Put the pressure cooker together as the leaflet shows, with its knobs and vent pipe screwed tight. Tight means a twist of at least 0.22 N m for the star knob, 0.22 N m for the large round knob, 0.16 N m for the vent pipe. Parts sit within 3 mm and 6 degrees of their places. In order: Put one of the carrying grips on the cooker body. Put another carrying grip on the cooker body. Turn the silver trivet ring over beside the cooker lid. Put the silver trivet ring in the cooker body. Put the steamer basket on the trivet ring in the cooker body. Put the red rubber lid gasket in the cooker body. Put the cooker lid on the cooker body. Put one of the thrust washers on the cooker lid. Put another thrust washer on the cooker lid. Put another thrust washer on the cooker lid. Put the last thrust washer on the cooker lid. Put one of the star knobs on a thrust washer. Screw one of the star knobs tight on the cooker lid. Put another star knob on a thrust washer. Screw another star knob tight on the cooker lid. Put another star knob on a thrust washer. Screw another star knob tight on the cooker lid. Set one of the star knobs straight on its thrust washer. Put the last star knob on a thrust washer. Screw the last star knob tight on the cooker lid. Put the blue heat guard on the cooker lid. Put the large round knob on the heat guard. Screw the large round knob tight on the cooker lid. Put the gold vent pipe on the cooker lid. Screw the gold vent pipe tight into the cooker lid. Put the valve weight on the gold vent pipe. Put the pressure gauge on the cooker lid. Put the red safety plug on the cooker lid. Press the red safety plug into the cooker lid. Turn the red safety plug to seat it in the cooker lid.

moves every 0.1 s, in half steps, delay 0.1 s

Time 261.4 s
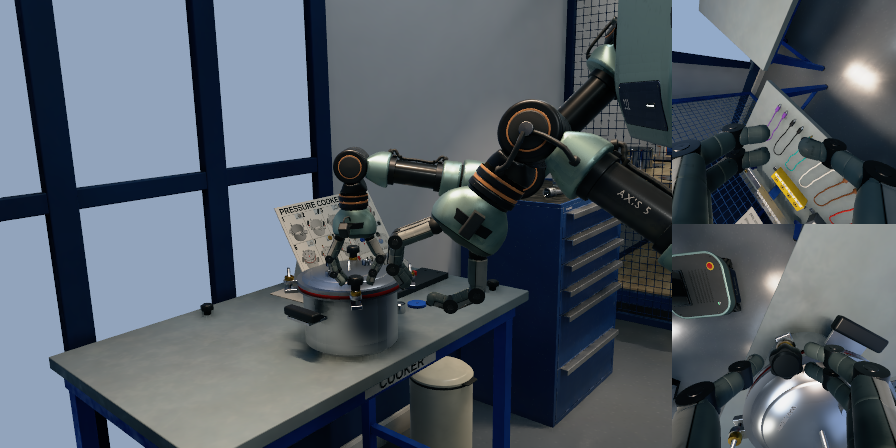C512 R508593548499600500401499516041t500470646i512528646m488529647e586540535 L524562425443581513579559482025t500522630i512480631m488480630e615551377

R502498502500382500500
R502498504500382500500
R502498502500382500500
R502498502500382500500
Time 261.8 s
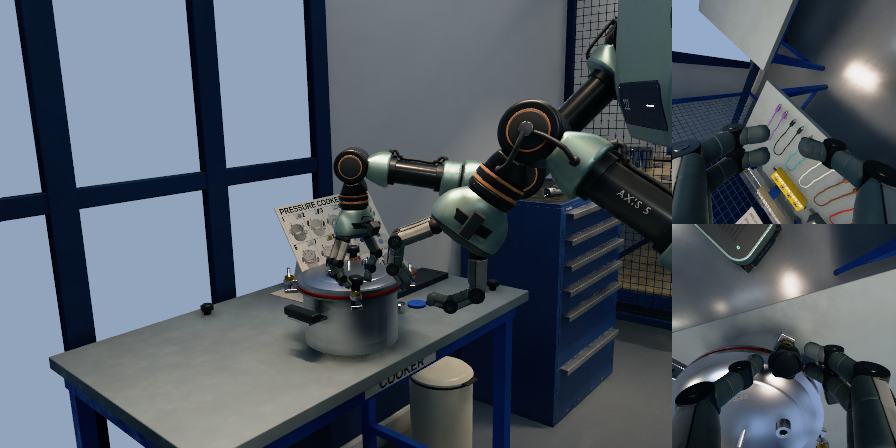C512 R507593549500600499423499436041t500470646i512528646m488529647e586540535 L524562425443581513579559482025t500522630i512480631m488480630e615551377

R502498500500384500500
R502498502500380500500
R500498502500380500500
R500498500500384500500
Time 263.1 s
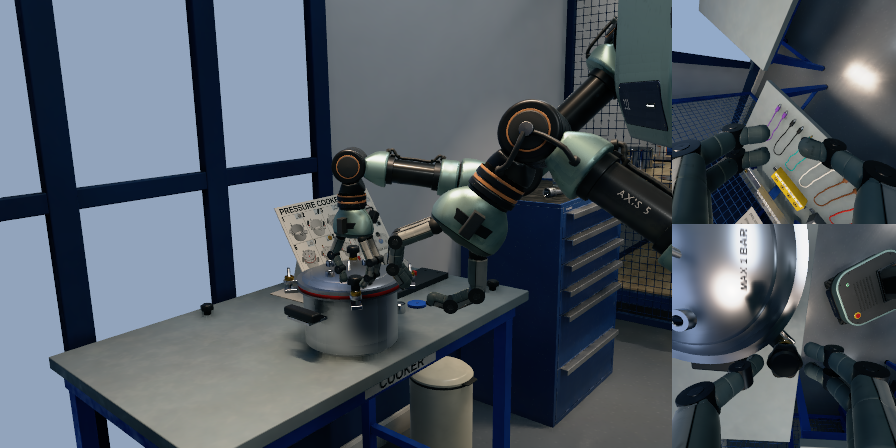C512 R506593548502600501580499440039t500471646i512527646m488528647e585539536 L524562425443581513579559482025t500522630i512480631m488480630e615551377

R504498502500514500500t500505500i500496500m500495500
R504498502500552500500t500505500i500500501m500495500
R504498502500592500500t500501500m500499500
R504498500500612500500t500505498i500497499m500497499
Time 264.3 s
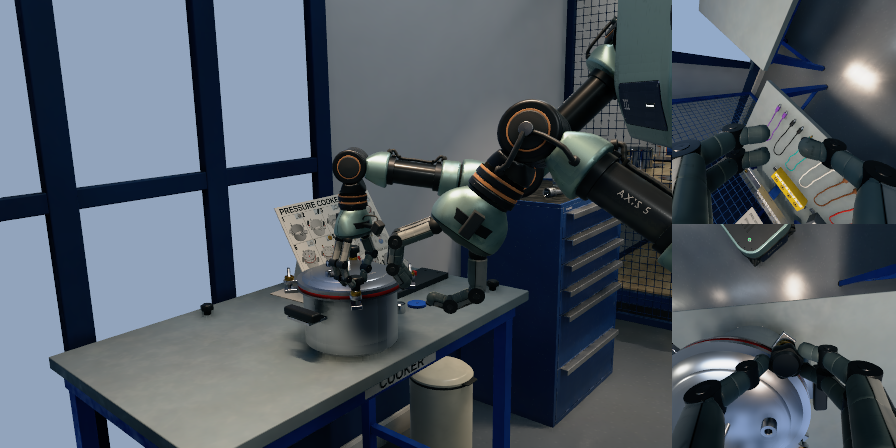C512 R507593549500600499421500439027t500478645i512522646m488522646e586540535 L524562425443581513579559482025t500522630i512480631m488480630e615551377

R502496498500616500500
R502496498500616500500
R500498500500616502500
R500498500500618502500
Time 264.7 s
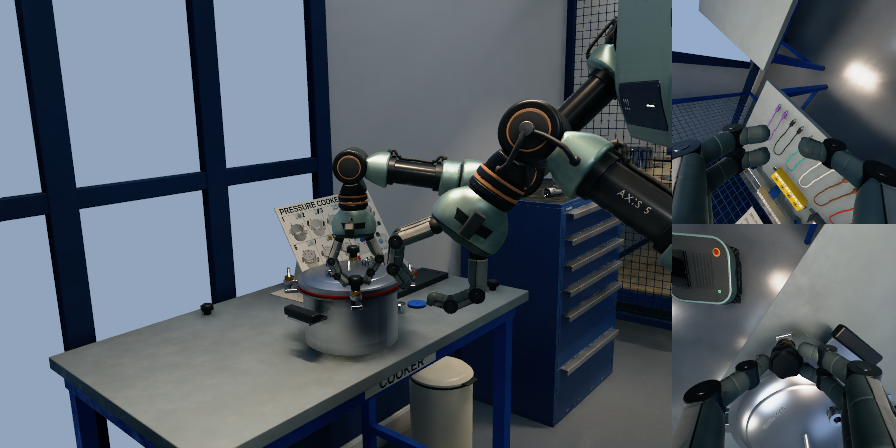C512 R508593548500600499402500520027t500477645i512522646m488522647e586539535 L524562425443581513579559482025t500522630i512480631m488480630e615551377

R500496500500618500500
R500496500500616500500
R500498500500616500500
R500496500500620502500
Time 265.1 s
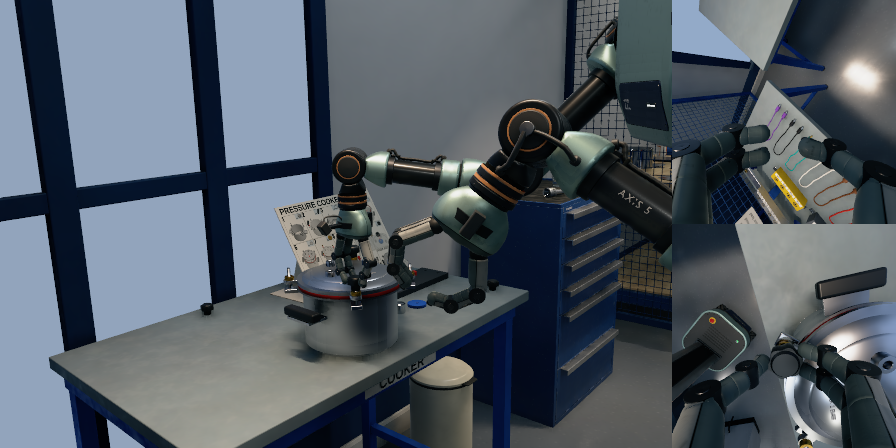C512 R508593547499600500450500587027t500477645i512522646m488521647e585539535 L524562425443581513579559482025t500522630i512480631m488480630e615551377

R500496500500618500500
R500496502500618500500
R500496502502618500500
R500498502502616500500
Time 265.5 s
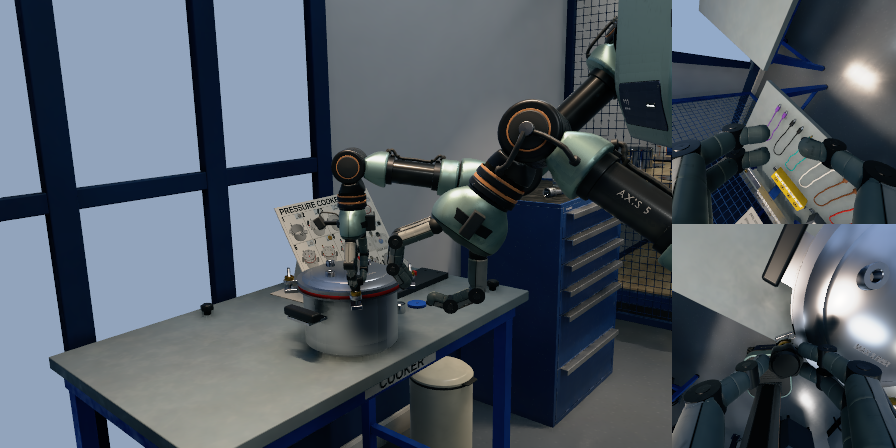C512 R507593546500600500534500594027t500477645i512522647m488522647e585539536 L524562425443581513579559482025t500522630i512480631m488480630e615551377

R500498502500618500500
R500498502500616502500
R502498502500610500500
R502498502500572500500
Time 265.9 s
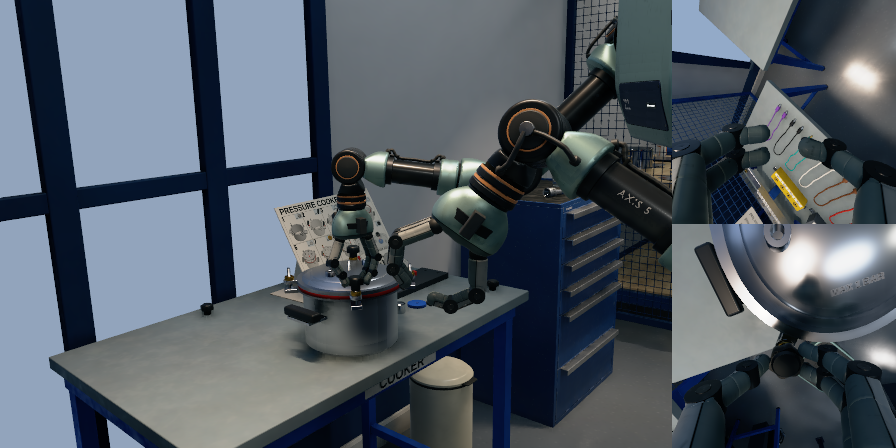C512 R506593547500600501593499538027t500478645i512523647m488522647e585539536 L524562425443581513579559482025t500522630i512480631m488480630e615551377

hold
hold
hold
Rt500505499i500497499m500496499
R502498502500498500500t500501500i500500501m500500501
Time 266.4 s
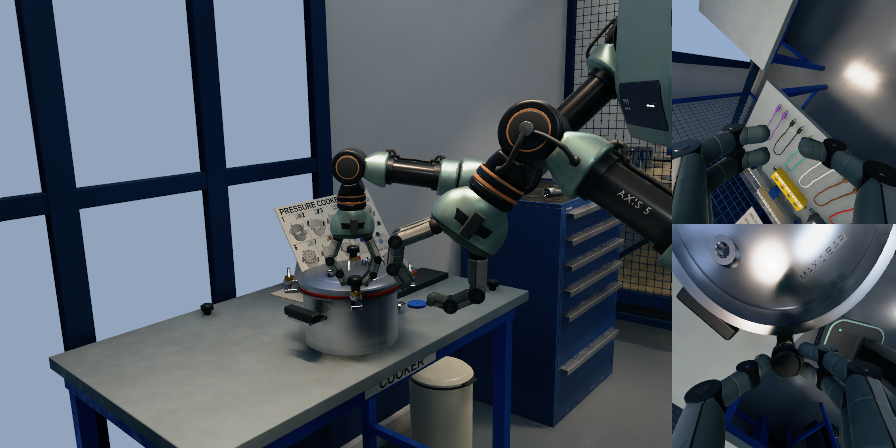C512 R506593547501600501600499507027t500478645i512523647m488522647e585539536 L524562425443581513579559482025t500522630i512480631m488480630e615551377

R502498502500496500500t500498500i500501500m500501500
R502498502500486500500t500497500i500502500m500502500
R504498502500448500500t500496499i500503499m500503499
R504498500500408500500t500495500i500505500m500505500
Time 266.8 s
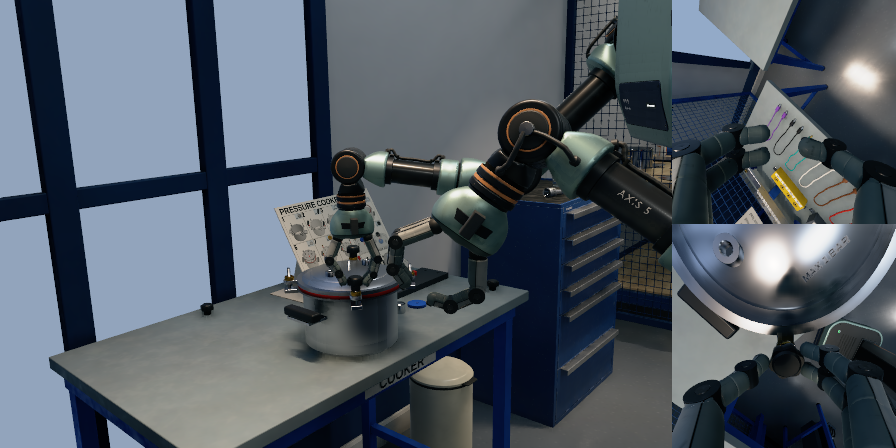C512 R505593547501600501599499512031t500476646i512525647m488524647e585539536 L524562425443581513579559482025t500522630i512480631m488480630e615551377

R504498498500388500500i500503500m500505499
R504500496500382500500t500497500m500502500
R506500499500384502500
R506498501500380502500
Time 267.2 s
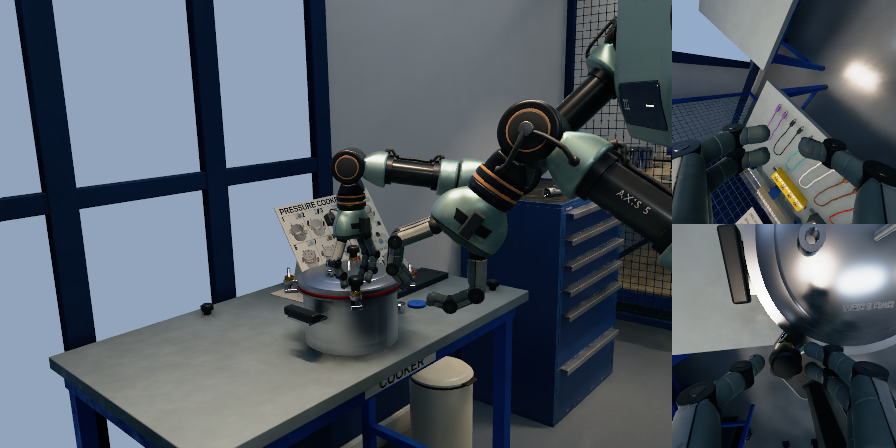C512 R506593547500600501566499575040t500471646i512528647m488529647e585539536 L524562425443581513579559482025t500522630i512480631m488480630e615551377

R504498500500380500500
R504498500500384500500
R504498500500384500500
R504498502500384500500
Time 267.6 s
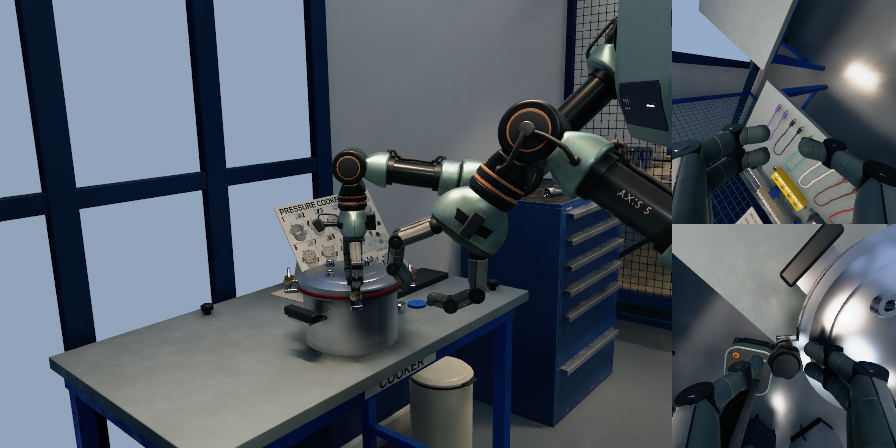C512 R507593547499600501485499599041t500470645i512528647m488529647e585539535 L524562425443581513579559482025t500522630i512480631m488480630e615551377

R502496502500384500500
R504498502500384500500
R504498502500382500500
R504498502500384500500
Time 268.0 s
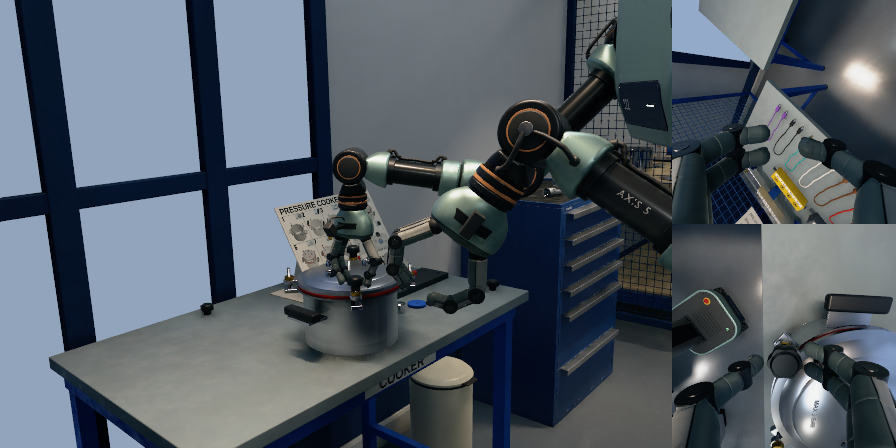C512 R508593548499600500416499554041t500470645i512528647m488529647e586540535 L524562425443581513579559482025t500522630i512480631m488480630e615551377

R504498502500382500500
R504498502500384500500
R504498502500382500500
R502498502500382500500
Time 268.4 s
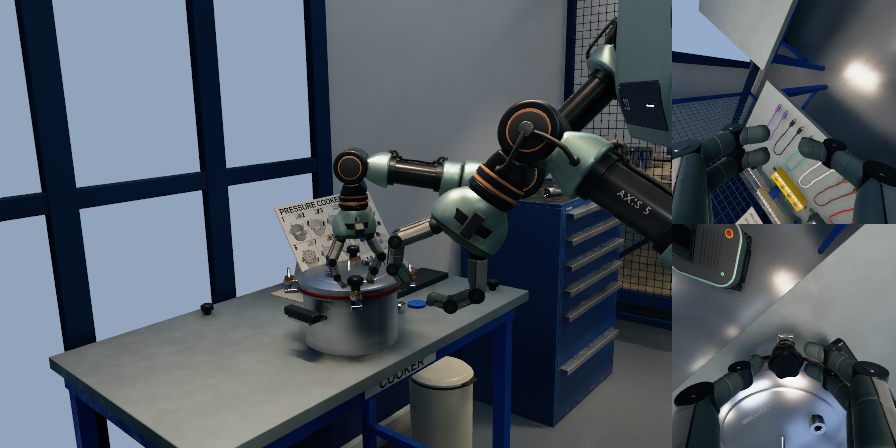C512 R508593549500600499404499474041t500470645i512528647m488529647e586540535 L524562425443581513579559482025t500522630i512480631m488480630e615551377

R502498502500384500500
R500498502500382500500
R500498502500380500500
R500498502500380500500
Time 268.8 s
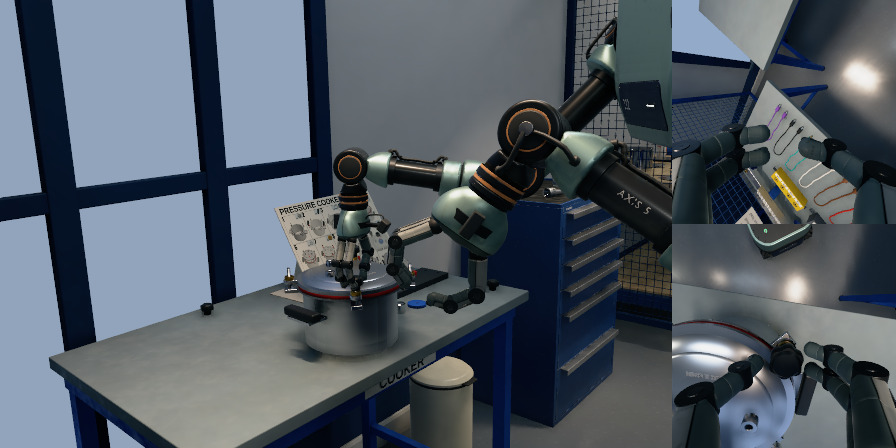C512 R507593549501600499456499410041t500470645i512528647m488529647e586540536 L524562425443581513579559482025t500522630i512480631m488480630e615551377

R502496500500382500500
R502496500500384500500
R502498498500382500500
R502498498500390500500
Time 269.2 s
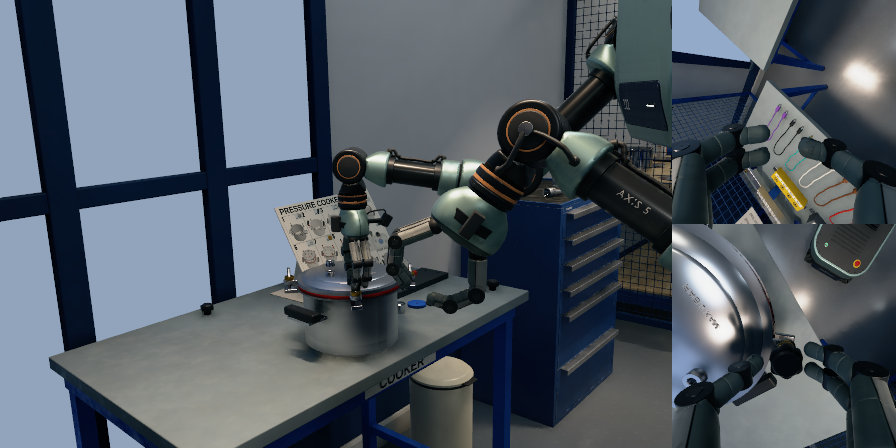C512 R506593549501600500539499408041t500470645i512528647m488529647e585539536 L524562425443581513579559482025t500522630i512480631m488480630e615551377

R502498498500428500500
hold
hold
hold
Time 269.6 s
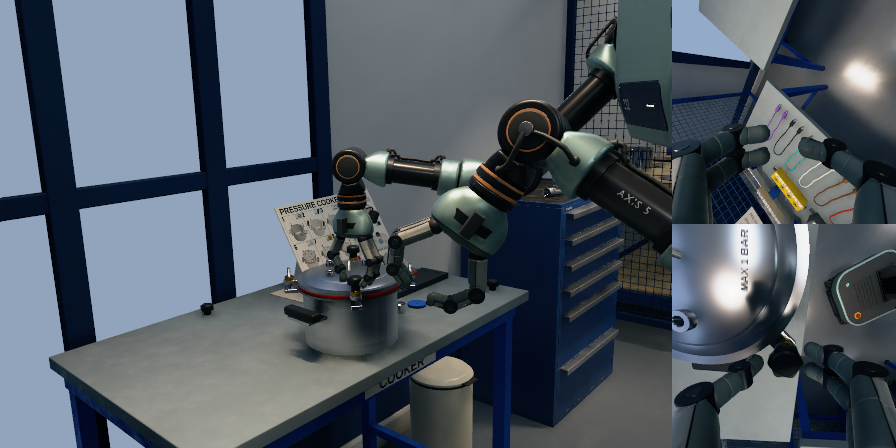C512 R505593548502600500580499440041t500470645i512528647m488529647e585539536 L524562425443581513579559482025t500522630i512480631m488480630e615551377

Rt500505500i500494500m500495500
R502498502500502500500
R502498502500506500500m500494500
R502498500500514502500t500505500i500494500m500494500
R504498500500552502500i500499499m500498499
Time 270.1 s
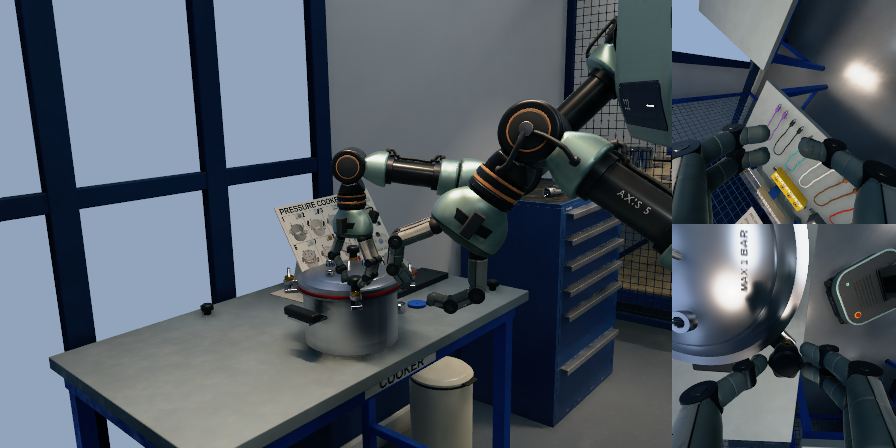C512 R505593548502600500579499439032t500475645i512524647m488524647e585539536 L524562425443581513579559482025t500522630i512480631m488480630e615551377

R504500502500592500500t500500501i500498499m500498499
R502500502500612500500t500504499i500496499m500496499
R502498502500618500500t500508497i500493498m500493498
R502498502500618500500t500510496i500491498m500491498
